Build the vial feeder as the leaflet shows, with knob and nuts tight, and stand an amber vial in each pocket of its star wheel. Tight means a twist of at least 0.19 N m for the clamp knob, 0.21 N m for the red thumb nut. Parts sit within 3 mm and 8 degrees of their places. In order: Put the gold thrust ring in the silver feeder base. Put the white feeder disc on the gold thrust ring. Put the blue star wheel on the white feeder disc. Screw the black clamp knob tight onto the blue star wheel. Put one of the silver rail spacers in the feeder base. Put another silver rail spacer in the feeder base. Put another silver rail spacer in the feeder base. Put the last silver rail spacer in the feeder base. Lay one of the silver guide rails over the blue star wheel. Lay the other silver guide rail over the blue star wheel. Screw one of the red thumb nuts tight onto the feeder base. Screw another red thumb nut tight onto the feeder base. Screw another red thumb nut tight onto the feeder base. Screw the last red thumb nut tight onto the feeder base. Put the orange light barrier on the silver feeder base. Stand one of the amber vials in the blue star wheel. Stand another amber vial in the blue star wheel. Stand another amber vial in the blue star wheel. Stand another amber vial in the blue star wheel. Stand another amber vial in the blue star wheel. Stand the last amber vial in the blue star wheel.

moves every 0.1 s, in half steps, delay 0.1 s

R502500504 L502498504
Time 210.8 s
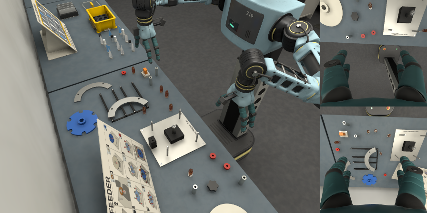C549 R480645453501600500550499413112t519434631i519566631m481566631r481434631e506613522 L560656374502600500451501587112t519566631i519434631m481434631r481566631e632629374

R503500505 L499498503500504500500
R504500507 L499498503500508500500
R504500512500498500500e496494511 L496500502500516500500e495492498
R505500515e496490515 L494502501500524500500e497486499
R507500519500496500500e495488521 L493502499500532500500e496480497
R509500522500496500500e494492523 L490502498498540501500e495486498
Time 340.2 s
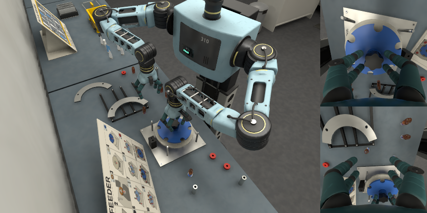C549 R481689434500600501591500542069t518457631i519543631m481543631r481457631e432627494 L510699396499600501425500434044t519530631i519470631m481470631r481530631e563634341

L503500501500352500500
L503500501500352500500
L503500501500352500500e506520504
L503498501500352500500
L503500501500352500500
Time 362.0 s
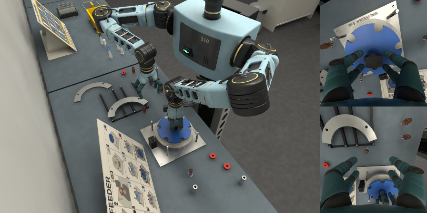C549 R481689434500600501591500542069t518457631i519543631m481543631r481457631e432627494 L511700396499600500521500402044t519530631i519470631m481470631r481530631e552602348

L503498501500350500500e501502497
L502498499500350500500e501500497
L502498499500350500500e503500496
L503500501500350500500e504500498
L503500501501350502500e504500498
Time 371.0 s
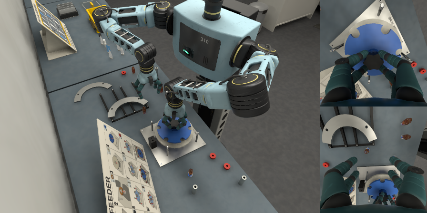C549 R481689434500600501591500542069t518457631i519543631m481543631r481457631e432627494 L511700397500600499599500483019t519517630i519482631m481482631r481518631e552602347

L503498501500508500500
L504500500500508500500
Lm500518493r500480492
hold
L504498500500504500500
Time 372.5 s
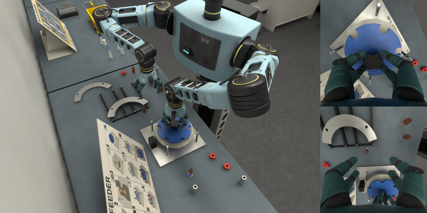C549 R481689434499600501591500542069t518457631i519543631m481543631r481457631e432627494 L511700396500600499598500478033t519524631i519474631m481476631r481525631e553602347

Li500496500m500495500
Lm500499500
Li500501500
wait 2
L503496501
L504490498
L504480498
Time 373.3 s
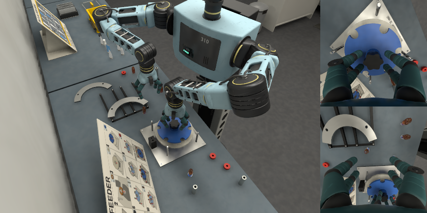C549 R481689434500600501591500542069t518457631i519543631m481543631r481457631e432627494 L511700396500600499598500478046t518531631i519469631m481469631r481531631e553602347

L504472500499500503500
L504466500
L505464502
L503464501
L501470502
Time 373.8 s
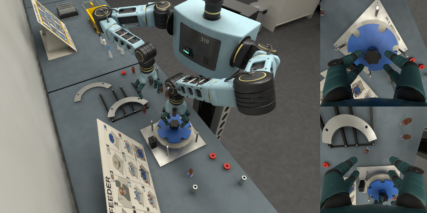C549 R481689434500600501591500542069t518457631i519543631m481543631r481457631e432627494 L511694396499600499598501478046t518531631i519469631m481469631r481531631e555600347

L500480500
hold
hold
hold
hold
L505494488t500496500i500505500m500505500r500495500
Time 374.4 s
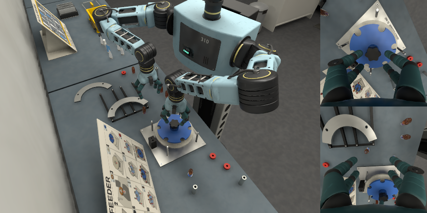C549 R481689434500600501591500542069t518457631i519543631m481543631r481457631e432627494 L511691396499600499598501478046t518531631i519469631m481469631r481531631e557598347

L510492470e529492492
L519490444499500503500t500496500r500495500
L525490420t500499500i500502500m500502500r500498500
L532494394498502501500t500495499i500508498m500508498r500491498
L536498376500504500500t500498500i500503499m500503499r500496499e613536467
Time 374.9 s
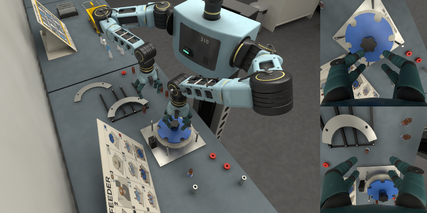C549 R481689434500600501591500542069t518457631i519543631m481543631r481457631e432627494 L513690387498600499598502478038t518527631i519473631m481473631r481527631e564597344

L537502365t500493499i500510498m500511498r500489498e619554469
L536504359499504498500t500499500i500502500m500502500r500498500e613562476
L534506359497506499500t500501501i500497501m500497501r500504501
L533510362497506499500
L531514361497506499500r500505501e567544500
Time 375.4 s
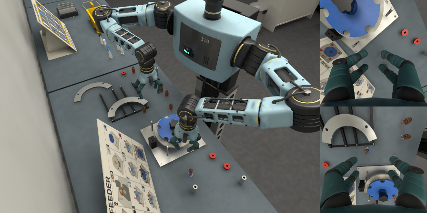C549 R481689434499600501591500542069t518457631i519543631m481543631r481457631e432627494 L519690361498600500597502475029t518524631i519478630m481478630r481521630e586606339

L530516359497506499500e550538502
L530514359e539530503
L531512366497506499500e526518503
L527522390
L522536419
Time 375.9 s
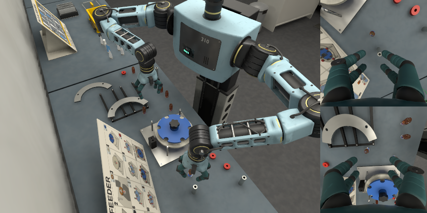C549 R481689434499600501591500542069t518457631i519543631m481543631r481457631e432627494 L524693334498600500596502471034t518525631i519475631m481475631r481525631e597613339

L513552451497502499500
L506560477
L501554493
L498540501e489522496
L500524504e495518498
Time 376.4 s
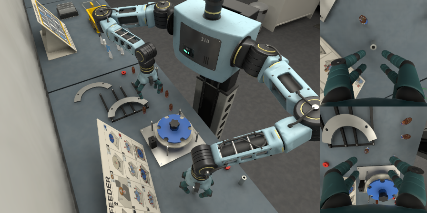C549 R481689434499600501591500542069t518457631i519543631m481543631r481457631e432627494 L526702325498600499595501470034t518525631i519475631m481475631r481525631e596616339

hold
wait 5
L499498503
hold
hold
hold
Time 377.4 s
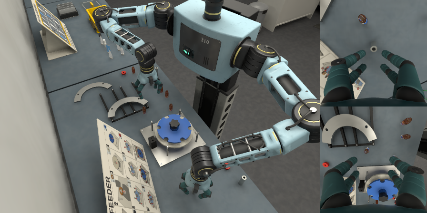C549 R481689434499600501591500542069t518457631i519543631m481543631r481457631e432628494 L526705326498600499595501470034t518525631i519475631m481475631r481525631e596619338

L502508504
L502516504
L502526504
L501528502
L499528503
L499528503
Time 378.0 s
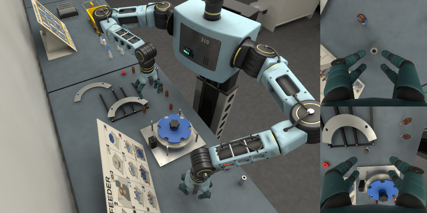C549 R481689434499600501591500542069t518457631i519543631m481543631r481457631e432628494 L526708326498600499595501470034t518525631i519475631m481475631r481525631e595620338

L499522503
L501516502
hold
L501504502
hold
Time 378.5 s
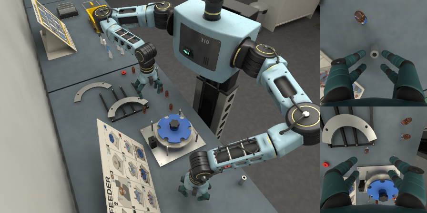C549 R481689434499600501591500542069t518457631i519543631m481543631r481457631e432628494 L526713326498600499595501470034t518525631i519475631m481475631r481525631e593621338

hold
hold
Lt500495500i500504500m500504500r500495500
L504498503
Lt500495500m500504500
Lt500495500i500504500m500504500r500495500
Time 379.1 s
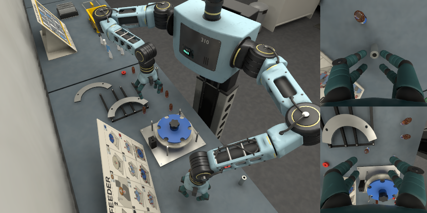C549 R481689434499600501591500542069t518457631i519543631m481543631r481457631e432628494 L526713326498600499595501470028t518522631i519477631m481477631r481522631e593621338

Lt500495500i500504500m500504500r500495500
Lt500495500i500504500m500504500r500495500
Lt500495500i500504500m500504500r500495500
Lt500495500i500504500m500504500r500495500
Lt500499500i500501500m500504500r500495500
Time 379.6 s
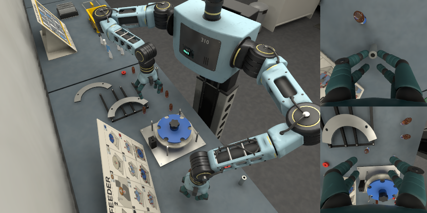C549 R481689434499600501591500542069t518457631i519543631m481543631r481457631e432628494 L526713326498600499595501470016t518514631i519482631m481483631r481515631e593621338

Li500499500m500504500r500495500
Lm500504500r500495500
Lm500504500r500495500
Lm500501500r500495500
Lt500498499i500502499r500499499
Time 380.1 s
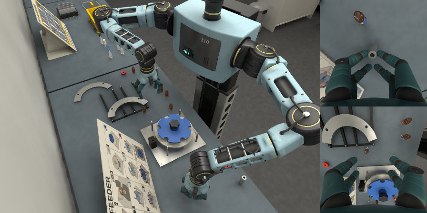C549 R481689434499600501591500542069t518457631i519543631m481543631r481457631e432628494 L526713326498600499595501470017t518514631i519481631m481488631r481508631e593621338

Lt500495498i500507498m500504498r500496497
Lt500492497i500511497m500509497r500493496
Lm500508497
Lt500494498
hold
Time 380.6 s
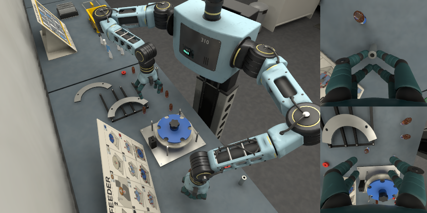C549 R481689434499600501591500542069t518457631i519543631m481543631r481457631e432628494 L526713326498600499595501470013t518512631i519483631m481492630r481504629e593621338

L501490502
L501478502
L500460500
L500444500
L499430503
L494420505
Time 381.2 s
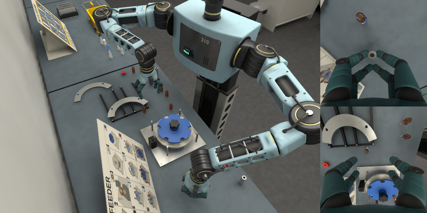C549 R481689434499600501591500542069t518457631i519543631m481543631r481457631e432628494 L526708326498600499595501470013t518512631i519483631m481492630r481504629e595620338

L491418513499502498500e504472503
L488418524
L480426539
L472438552
L466454562
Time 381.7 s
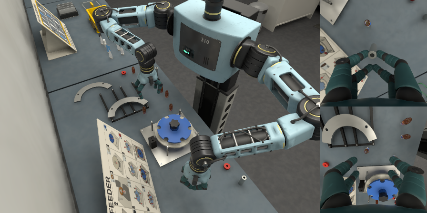C549 R481689434499600501591500542069t518457631i519543631m481543631r481457631e432627494 L525695328498600498595501469013t518512631i519483631m481492630r481504629e597615339

L460468567
L456480572
L453490575e444484495
L450496579e440484497
L450498583e434486498
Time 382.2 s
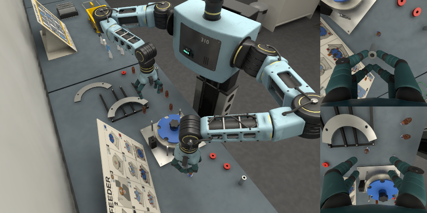C549 R481689434499600501591500542069t518457631i519543631m481543631r481457631e432627494 L517687341499600498595500469013t518512631i519483631m481492630r481504629e591612338

L452500582e435490499
L456500581e436492501
L457504575e437494505
L458504568
L462506557
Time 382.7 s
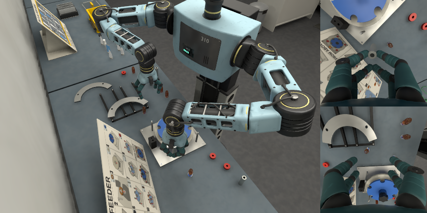C549 R481689434499600501591500542069t518457631i519543631m481543631r481457631e432627494 L507687356499600498595500469013t518512631i519483631m481492630r481504629e578610338

L468508548
L479510533
L487508522
hold
hold
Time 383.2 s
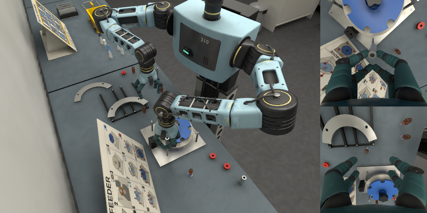C549 R481689434499600501591500542069t518457631i519543631m481543631r481457631e432627494 L501689365499600498595500469013t518512631i519483631m481492630r481504629e569610340

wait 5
L503500501
hold
hold
L505502502502500504500
L507504501503500505500
L509508500505500506500
